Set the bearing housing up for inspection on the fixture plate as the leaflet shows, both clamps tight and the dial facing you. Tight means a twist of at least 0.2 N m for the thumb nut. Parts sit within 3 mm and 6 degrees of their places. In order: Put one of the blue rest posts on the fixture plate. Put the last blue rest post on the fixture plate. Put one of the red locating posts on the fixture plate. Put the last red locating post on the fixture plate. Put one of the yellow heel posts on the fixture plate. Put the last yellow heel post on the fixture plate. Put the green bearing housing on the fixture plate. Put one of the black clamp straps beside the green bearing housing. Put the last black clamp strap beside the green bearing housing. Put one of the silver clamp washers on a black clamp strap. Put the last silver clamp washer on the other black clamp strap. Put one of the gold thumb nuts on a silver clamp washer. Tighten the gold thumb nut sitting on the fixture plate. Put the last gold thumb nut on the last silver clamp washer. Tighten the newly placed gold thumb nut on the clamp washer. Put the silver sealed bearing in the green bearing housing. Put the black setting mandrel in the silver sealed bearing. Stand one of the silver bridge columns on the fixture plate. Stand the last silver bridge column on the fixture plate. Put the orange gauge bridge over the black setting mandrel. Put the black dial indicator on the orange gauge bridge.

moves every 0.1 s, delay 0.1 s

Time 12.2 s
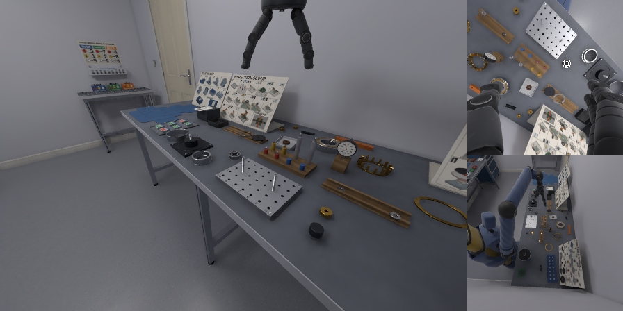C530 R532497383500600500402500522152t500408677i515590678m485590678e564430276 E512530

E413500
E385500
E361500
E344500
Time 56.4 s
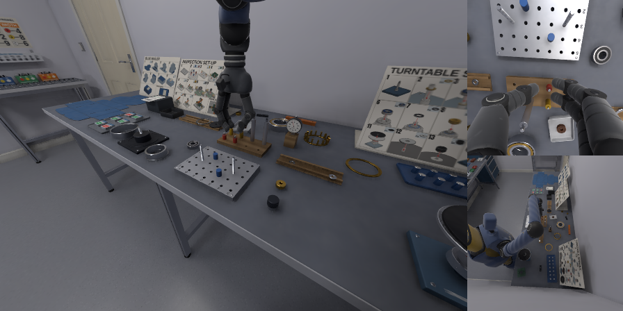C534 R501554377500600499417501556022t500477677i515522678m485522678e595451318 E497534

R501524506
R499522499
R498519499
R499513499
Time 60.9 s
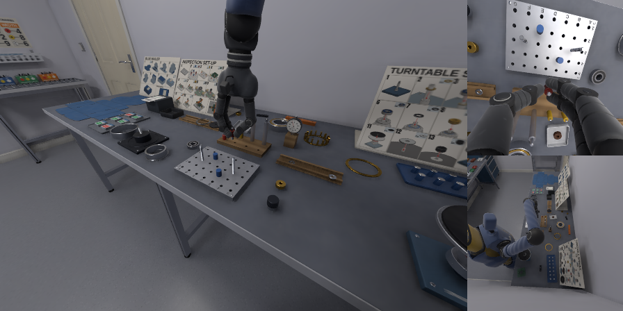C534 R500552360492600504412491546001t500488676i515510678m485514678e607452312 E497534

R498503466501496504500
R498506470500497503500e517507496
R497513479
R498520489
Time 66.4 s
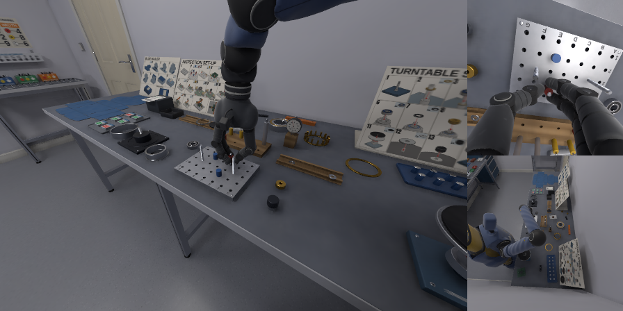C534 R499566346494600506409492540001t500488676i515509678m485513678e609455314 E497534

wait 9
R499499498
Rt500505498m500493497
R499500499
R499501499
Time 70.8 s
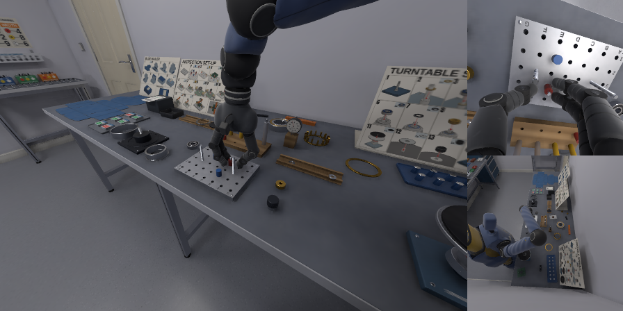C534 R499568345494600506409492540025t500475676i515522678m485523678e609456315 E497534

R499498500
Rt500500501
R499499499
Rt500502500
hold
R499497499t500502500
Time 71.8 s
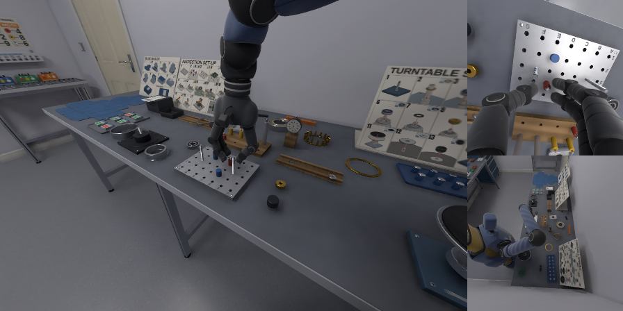C534 R499563346493600506409491540022t500477677i515522678m485522678e610454313 E497534

R498473511499501500500e497492491
R496481520499503499500
R494489527499504498500
R492495530499504498500
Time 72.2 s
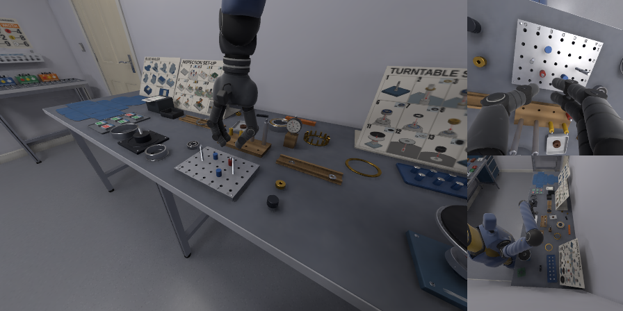C534 R498554350494600505410492542022t500477677i515522678m485522678e608450309 E497534

R492498531498505498500e479499512
R493499531498506498500
R493499531499506498500
R492500531499505498500
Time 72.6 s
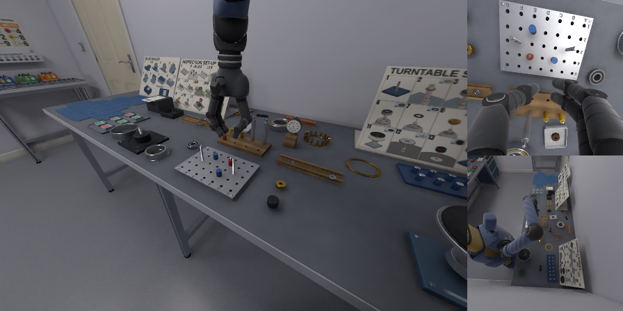C534 R496553365497600502413496550022t500477677i515522678m485522678e599450314 E497534

R493500531499505498500e476501511
R493500531499504498500
R493499531500503499500
R493503529
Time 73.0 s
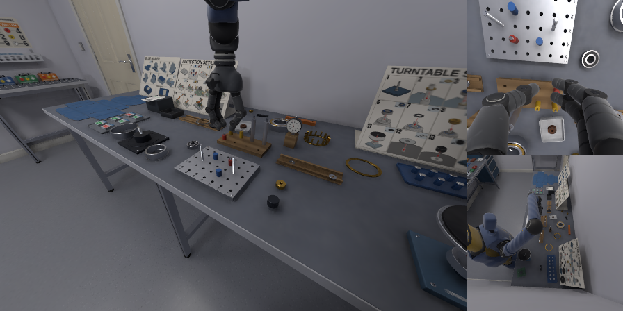C534 R494553377499600499416500555022t500477677i515522678m485522678e589450319 E497534

R494512523e487508514
R496520516
R498522508
R500522502
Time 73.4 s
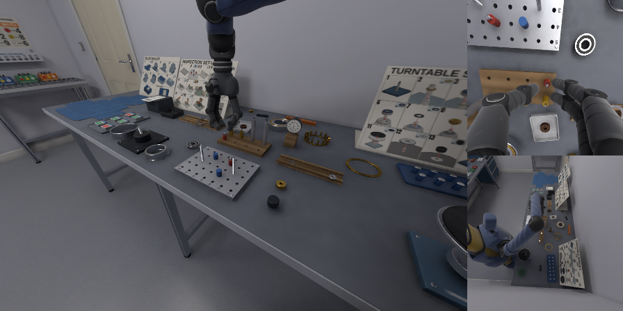C534 R492558387500600499417500556022t500477677i515522678m485522678e583453325 E497534

R500518499
R500514498e502507507
R500510498
R499506499500500500500
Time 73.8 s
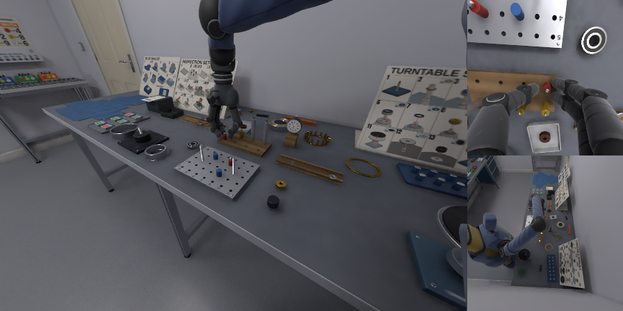C534 R492567388500600500417500556022t500477677i515522678m485522678e585457329 E497534

hold
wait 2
R500499499
hold
R500499499
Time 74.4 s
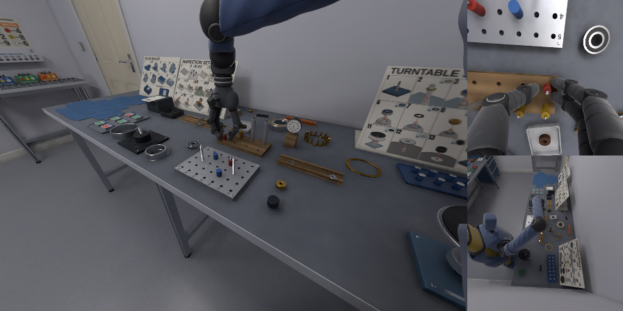C534 R492568388500600500417500556022t500477677i515522678m485522678e585458330 E497534

R500499499
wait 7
R498498499
R497498499t500505499i500497500m500497500
R497498499t500506499i500496500m500496500
Ri500496500m500496500
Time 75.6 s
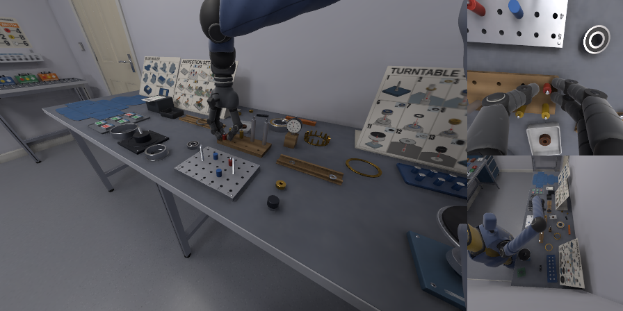C534 R492568388500600500417500556021t500478677i515521678m485521678e585458330 E497534

Rt500504500i500496500m500496500
Rt500504500i500496500m500496500
Ri500496500m500496500
Rt500504500i500496500m500496500
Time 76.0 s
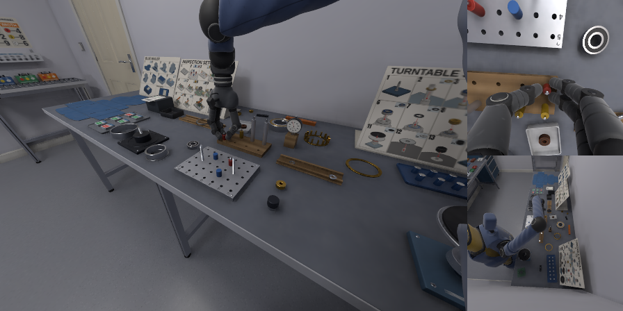C534 R492568388500600500417500556010t500484676i515516678m485516678e585458330 E497534

Rt500501500i500496500m500496500
Rt500499500i500496500m500501500
Ri500495500m500501500
Rt500503499i500500499m500498499
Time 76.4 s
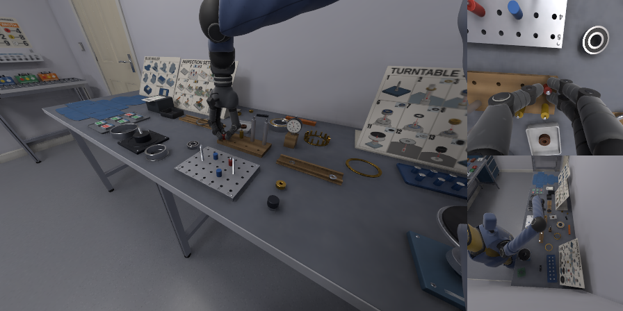C534 R492568388500600500417500556005t500486677i515513678m485514678e585458330 E497534

Rt500506498i500498499m500495499
Rt500505499i500500499m500496499
Rt500504499i500498499m500496499
hold
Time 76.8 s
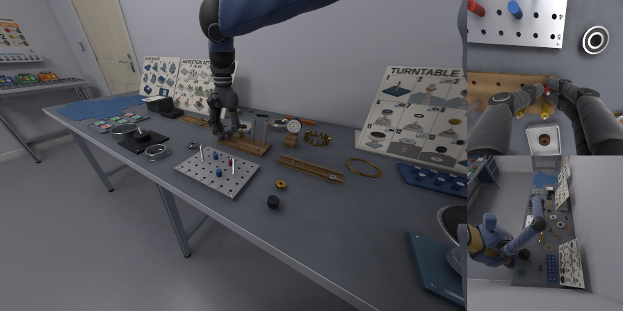C534 R492568388500600500417500556003t500487676i515511678m485513678e585458330 E497534

Rt500504498i500497499m500495498
R498498499t500505498
hold
hold
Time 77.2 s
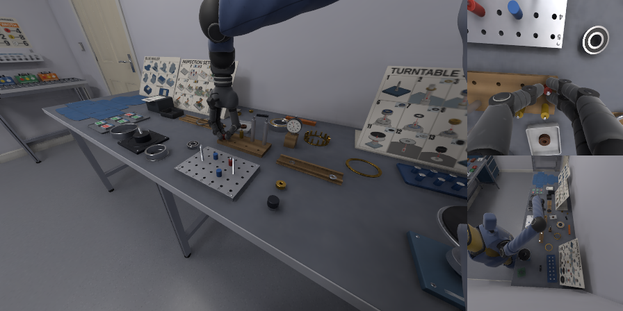C534 R492568388500600499417500556003t500487676i515511677m485513678e584458330 E497534

hold
R499494499
R498488500m500495498
R498480500t500505498
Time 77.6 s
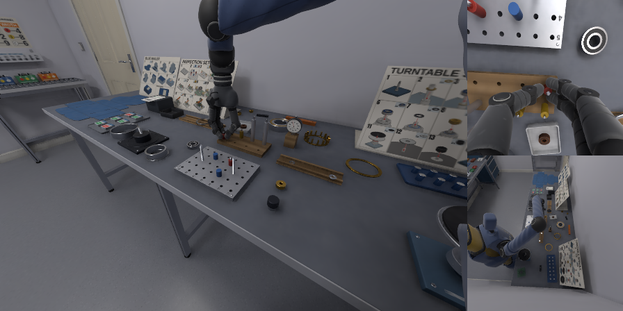C534 R491567388500600499417500556002t500487676i515510677m485513678e584458329 E497534

R498475499e495489490
R498470498m500494498
R498468496t500506498
R496472487501494500500
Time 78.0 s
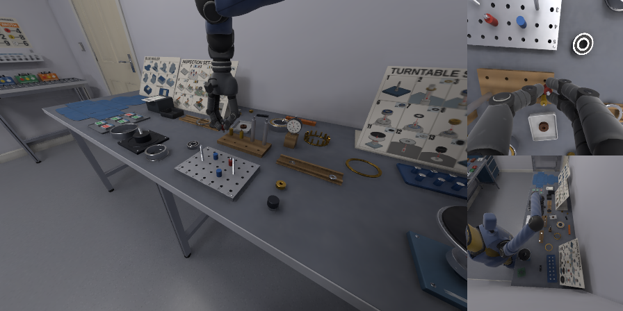C534 R491556388499600500417500556002t500487676i515510677m485513678e583453325 E497534

R493479478501488500500e501487484
R491487472501485501500
R491494471500485501500
R493498473500484501500
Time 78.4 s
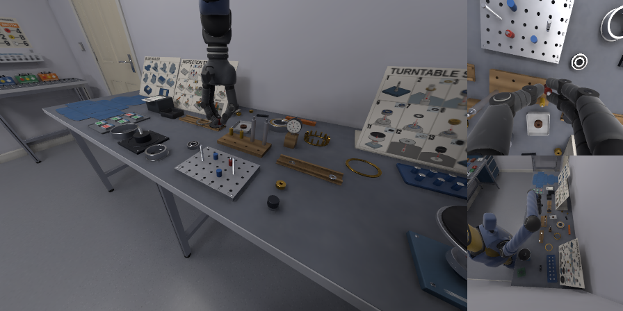C534 R489549381499600501410498544002t500487676i515510677m485513678e584448319 E497534

R493500474500484502500e510498493
R493500474500484502500
R493499475500485502500
R492499476500485502500
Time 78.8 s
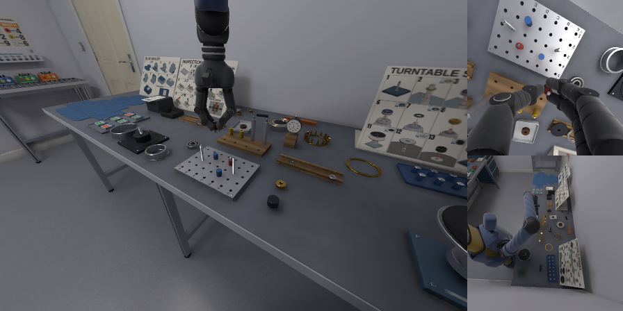C534 R486549370496600501402496522002t500487676i515510677m485513678e587446315 E497534

R492500475500484502500
R492499473499484501500e507498495
R492498471499484501500
R491498468499485502500
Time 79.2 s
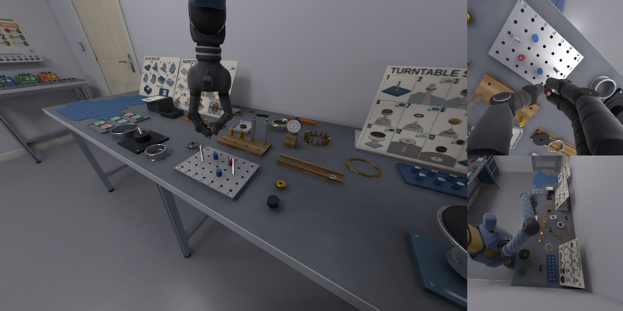C534 R482549358494600500400494496002t500487676i515510677m485513678e590446313 E497534

R491500467499487502500e507500496
R491507470500493501500
R491515475
R494522485
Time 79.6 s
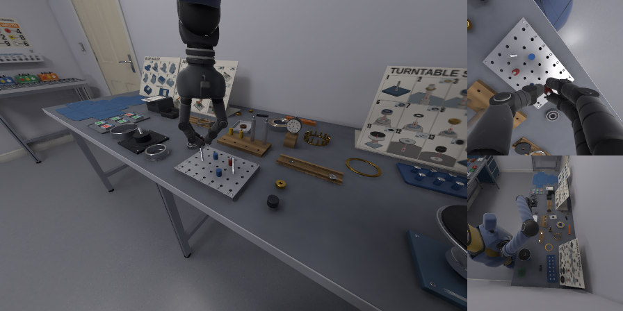C534 R478551345492600499402492481002t500487676i515510677m485513678e591445311 E497534

R498525493
R500523498e501510513
R500518499
R499512499
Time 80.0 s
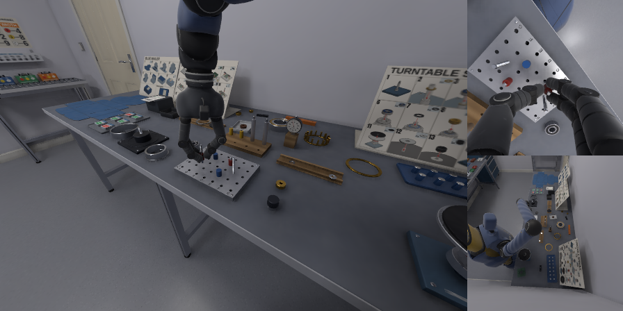C534 R478561343492600499402492482002t500487676i515510677m485513678e591448316 E497534

R499509499
R499504499500499500500
Rm500493497
R499499499500500500500
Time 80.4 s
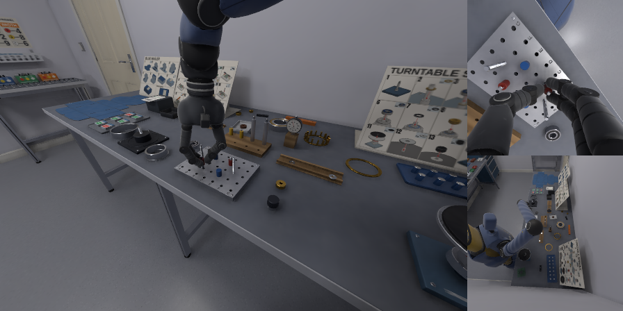C534 R478565343492600499402492481002t500487676i515510677m485513678e591450319 E497534

hold
hold
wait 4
R501500498
R502501498
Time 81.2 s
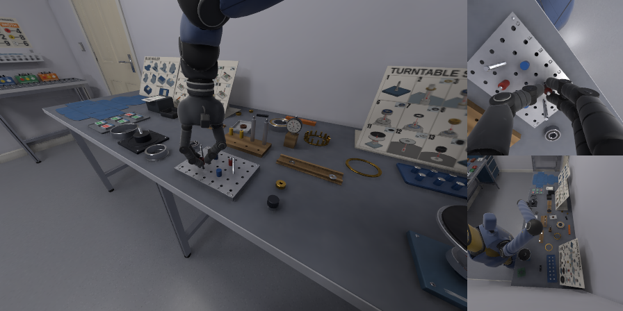C534 R478565343492600499402492481002t500487676i515510677m485513678e591450319 E497534

hold
hold
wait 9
R499500500i500499500
hold
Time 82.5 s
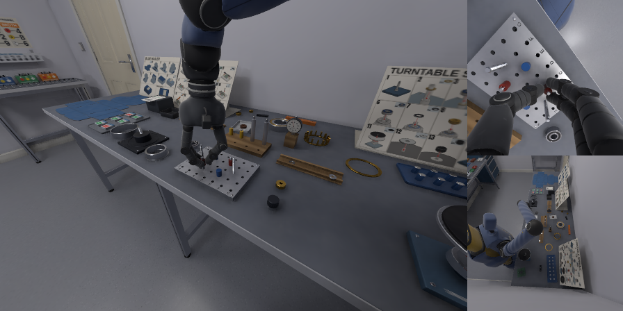C534 R478565342492600499402492481002t500487676i515510677m485513678e591451319 E497534

R500501499
hold
R499501499
hold
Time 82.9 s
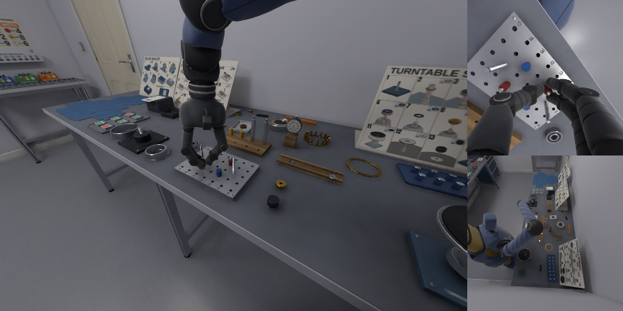C534 R478566342492600499402492481002t500487676i515511677m485513678e591451319 E497534

R499501499
R499501499
R499501499
R499501499
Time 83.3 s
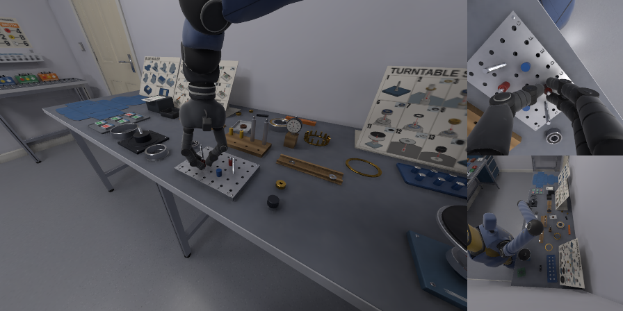C534 R478566342492600499402492481002t500487676i515511677m485513678e591451320 E497534

R499501499
hold
R499500499
R500501499
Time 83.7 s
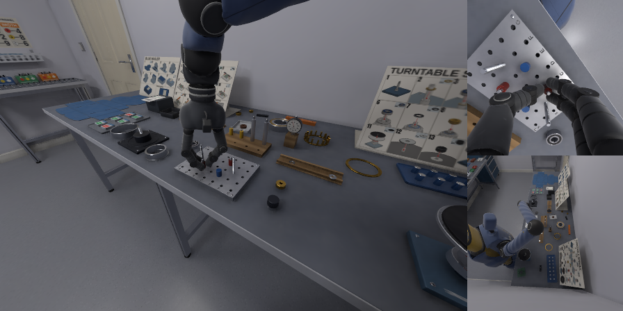C534 R478567342492600499402492481002t500487676i515511677m485513678e591452320 E497534

R500501500
hold
hold
R499499499i500497498m500494498
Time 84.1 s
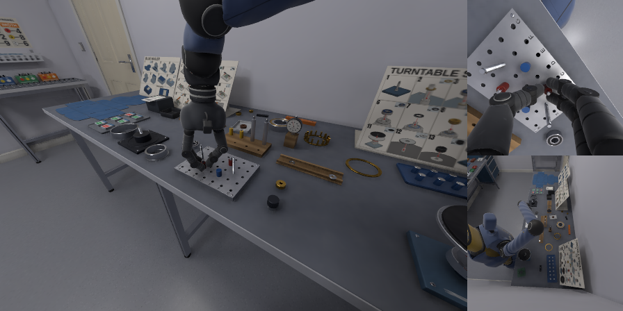C534 R478568343492600499402492481002t500488676i515511677m485513678e591452320 E497534

hold
hold
hold
hold
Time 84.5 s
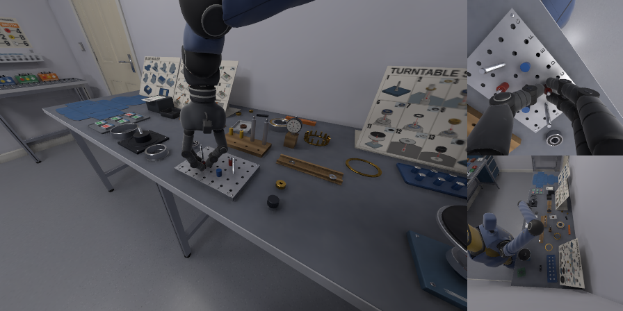C534 R478568343492600499402492481002t500488676i515510677m485513678e591452320 E497534

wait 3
Ri500498500m500495499
R499498499t500500499i500502500m500500499
Rt500493500i500508501m500505500
Rt500489501i500511501m500508500
Rt500490501i500511501m500508500
